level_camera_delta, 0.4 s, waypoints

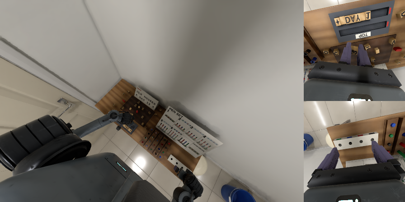R 207 831 -212, 0 100 0, -80 0 60, 94. L -180 867 150, -5 99 9, -53 -11 84, 21. Base. Head 37 69. Camera 970, 0 93 36, 100 0 0

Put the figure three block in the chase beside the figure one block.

R500500500500500500500 L423511500505590501491 B500500500 E500500
